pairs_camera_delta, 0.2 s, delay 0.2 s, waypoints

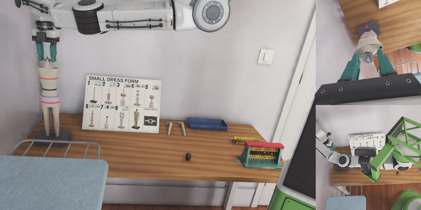R -477 -202 1071, -10 92 39, 99 12 -3, 44. Base. Camera 683, 10 -92 -38

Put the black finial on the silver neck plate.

position x=+7 y=-18 z=-7 rotation rx=+0.1 ry=+0.3 rz=+0.1 | base forward=+0 left=+0 turn_left=+0.0
